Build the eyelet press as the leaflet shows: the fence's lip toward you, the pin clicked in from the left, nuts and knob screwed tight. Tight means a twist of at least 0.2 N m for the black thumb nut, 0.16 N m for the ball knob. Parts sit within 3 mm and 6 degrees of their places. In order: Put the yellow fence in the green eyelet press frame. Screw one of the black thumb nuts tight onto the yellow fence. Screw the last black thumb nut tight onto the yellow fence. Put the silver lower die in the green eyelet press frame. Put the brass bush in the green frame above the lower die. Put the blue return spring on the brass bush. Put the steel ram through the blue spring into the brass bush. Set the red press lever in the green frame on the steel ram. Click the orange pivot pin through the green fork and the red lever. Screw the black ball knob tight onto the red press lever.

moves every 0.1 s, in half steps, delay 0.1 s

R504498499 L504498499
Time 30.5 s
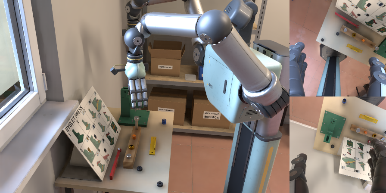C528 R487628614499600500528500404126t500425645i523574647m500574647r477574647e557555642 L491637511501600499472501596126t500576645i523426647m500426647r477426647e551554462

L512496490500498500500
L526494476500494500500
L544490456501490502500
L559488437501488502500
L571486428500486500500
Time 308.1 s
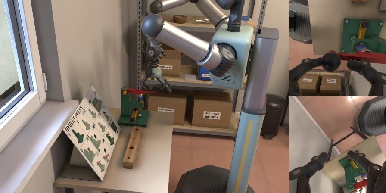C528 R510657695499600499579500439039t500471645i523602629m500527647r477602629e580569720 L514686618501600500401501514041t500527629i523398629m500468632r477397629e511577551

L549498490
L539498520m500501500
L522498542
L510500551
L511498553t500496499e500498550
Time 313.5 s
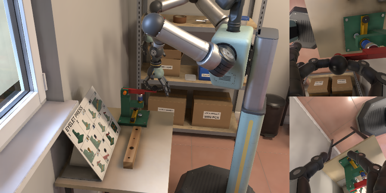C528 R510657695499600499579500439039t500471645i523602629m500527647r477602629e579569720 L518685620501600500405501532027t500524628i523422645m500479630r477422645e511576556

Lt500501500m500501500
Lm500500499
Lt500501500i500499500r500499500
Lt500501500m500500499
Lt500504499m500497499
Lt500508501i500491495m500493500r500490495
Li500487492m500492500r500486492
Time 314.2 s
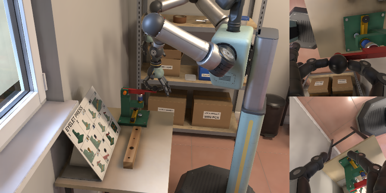C528 R510657695499600499579500439039t500471645i523602629m500527647r477602629e579569720 L518685620501600500406501533036t500528628i523418644m500475630r477418643e511576556

Lt500504501i500487491m500495501r500487492
Lt500501500i500488492
Lt500499500i500490492r500495496
Li500492494r500496496
Lr500496497
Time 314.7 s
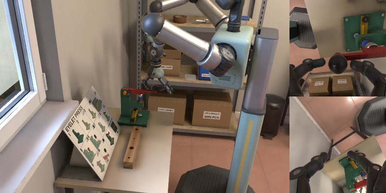C528 R510657695499600499579500439039t500471645i523602629m500527647r477602629e579569720 L518685620501600500406501533045t500532629i523400631m500469631r477405635e511576556

Lr500495496
Li500499499r500496496
Lr500496497
L504498499500496500500r500496496
L504498499500484500500
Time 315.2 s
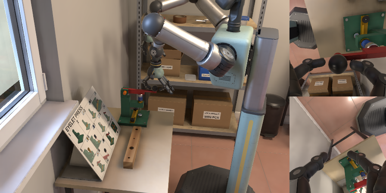C528 R510657695499600499579500439039t500471645i523602629m500527647r477602629e579569720 L518685620501600500405501532044t500532629i523399630m500469631r477400632e511576556

L502498499500476500500
L502498499500472500500
L502498499500470500500
L502500499500472500500
L501500498500478500500
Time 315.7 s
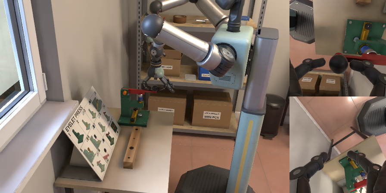C528 R510657695499600499579500439039t500471645i523602629m500527647r477602629e579569720 L518685620501600500400501506044t500532629i523399631m500469631r477398629e510577555

hold
L502498499
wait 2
Lt500496500m500503500
Lt500494500m500505500
Lt500494500m500505500
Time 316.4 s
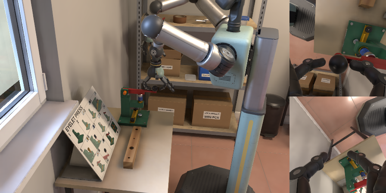C528 R510657695499600499579500439039t500471645i523602629m500527647r477602629e579569720 L518685620501600500400501502040t500529629i523399631m500471631r477398629e510578555

Lm500505500
Lt500497500m500505500
Lt500502500m500505500
Lm500505500
Lt500500499i500499499m500503499
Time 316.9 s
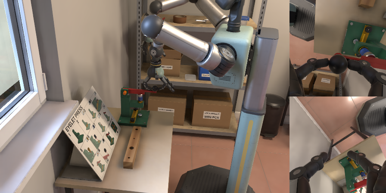C528 R510657695499600499579500439039t500471645i523602629m500527647r477602629e579569720 L518685620501600500400501502032t500527629i523399631m500477631r477398629e510578555

Lt500492497i500501501m500513494r500503503
Lt500486493i500504503m500521487r500505505
Lt500484492i500507505m500524485r500506505
Lt500483492i500507506m500525485r500506505
Lt500484493i500506505m500524486r500506505
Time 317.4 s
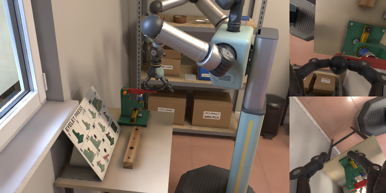C528 R510657695499600499579500439039t500471645i523602629m500527647r477602629e579569720 L518685620501600500400501502027t500525627i523405635m500480629r477404634e510578555

Li500507504r500507505
Li500507504
Li500504503r500505504
Li500507504r500505503
Lr500505503
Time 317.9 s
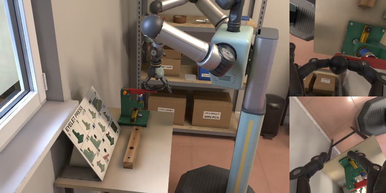C528 R510657695499600499579500439039t500471645i523602629m500527647r477602629e579569720 L518685620501600500400501502027t500525628i523412641m500480630r477411640e510578555

L504496499i500502501r500503502
Li500502501r500503502
hold
Lr500501500
hold
L502498501500508500500
L502498501500520500500i500501500r500503501e501494504
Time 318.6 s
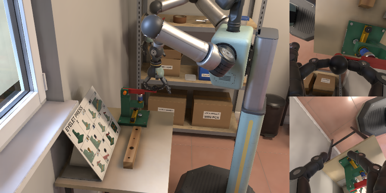C528 R510657695499600499579500439039t500471645i523602629m500527647r477602629e579569720 L518685620501600500400501502027t500525628i523418644m500480630r477416642e510578555

L504498499500528500500
L504496499500530500500i500501500r500505502
L502498501500530500500i500503501r500505502
L502498501500528500500
L502496501500518500500
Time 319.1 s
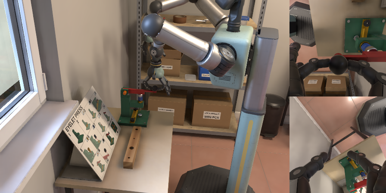C528 R510657695499600499579500439039t500471645i523602629m500527647r477602629e579569720 L518686620501600500404501527027t500525628i523421644m500480630r477421644e511576556

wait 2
Lt500487494m500522488
Lt500494498m500510496
Lt500501500m500501500
Lm500500499
Lm500500499
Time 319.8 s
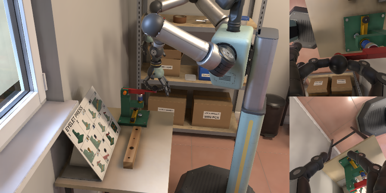C528 R510657695499600499579500439039t500471645i523602629m500527647r477602629e579569720 L518685620501600500405501532030t500526629i523422645m500478631r477422645e511576556

Lt500501499m500500499
Lt500502499m500499499
Lt500506500i500494497m500494499r500494497
Lt500508501i500485492m500492500r500487493
Lt500505501i500483490r500486492
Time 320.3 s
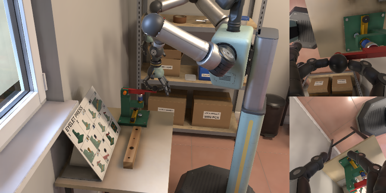C528 R510657695499600499579500439039t500471645i523602629m500527647r477602629e579569720 L518685621501600500405501532037t500529628i523420644m500475630r477420644e511576556

Lt500501501i500484490m500497501r500483490
Li500489491r500486490
Li500492494
Lr500495495
Li500496496r500497498
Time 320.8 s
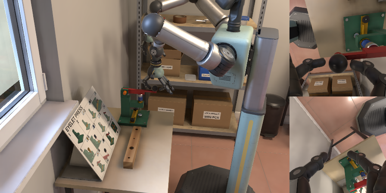C528 R510657695499600499579500439039t500471645i523602629m500527647r477602629e579569720 L518685620501600500405501532044t500532629i523401632m500470631r477400631e511576556

hold
hold
L501500498500490500500i500496496
L501500498500478500500i500496496
L502498499502472499500e500502500
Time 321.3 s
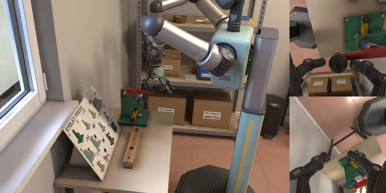C528 R510657695499600499579500439039t500471645i523602629m500527647r477602629e579569720 L518685620501600499404501527044t500532629i523401632m500470631r477397629e511577555

L502498499500470500500
L502500499500472500500
L502500499500476500500
L502498499500484500500
hold
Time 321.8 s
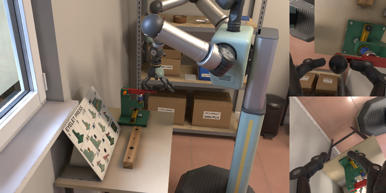C528 R510657695499600499579500439039t500471645i523602629m500527647r477602629e579569720 L518685620501600500400501502044t500532629i523401632m500470631r477398629e510577555

hold
Lt500497500i500497497m500502500
Lt500494500m500505500
Lt500494500m500505500
Lt500495500m500505500
Li500496496m500505500
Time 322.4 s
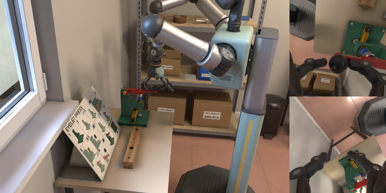C528 R510657695499600499579500439039t500471645i523602629m500527647r477602629e579569720 L518685620501600500400501501035t500527629i523402633m500474631r477398629e510577555

Lt500502500m500505500
Lm500505500
Lt500499499m500505498
Lt500491496i500498499m500514492r500503503
Lt500485493i500502501m500522486r500506505
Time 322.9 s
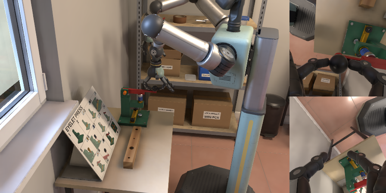C528 R510657695499600499579500439039t500471645i523602629m500527647r477602629e579569720 L518685620501600500400501501031t500527629i523402633m500478631r477398629e510577555

Lt500484492i500505504m500523485r500506505
Lt500484492i500506505m500524486r500506505
Lt500484493i500507505r500506505
Li500506504r500506505
Lr500506504
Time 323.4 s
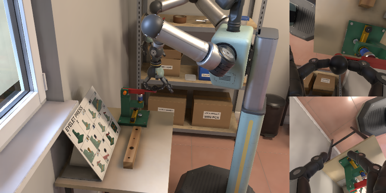C528 R510657695499600499579500439039t500471645i523602629m500527647r477602629e579569720 L518685620501600500400501501027t500525628i523409639m500480629r477406636e510577555

L504498499500502500500
L504498499500512500500
L502498499500522500500
L502498499500526500500
L502498499500530500500
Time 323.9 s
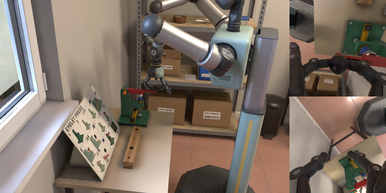C528 R510657695499600499579500439039t500471645i523602629m500527647r477602629e579569720 L518686620501600500401501512027t500524628i523415643m500480630r477415642e510577555

L502496501500530500500
L502496501500526500500e503494503
L502498501500516500500
L502498499500506500500
hold
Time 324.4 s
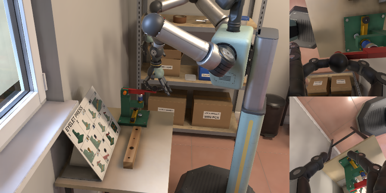C528 R510657695499600499579500439039t500471645i523602629m500527647r477602629e579569720 L518686620500600500405501532026t500524628i523415643m500480629r477415643e511576556

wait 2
Lt500489495i500497498m500519491r500497498
Lt500496499i500499499m500507498r500499499
Lt500501500i500499500m500501500r500499500
Lm500500499
Lt500501499i500498499m500500499r500498499
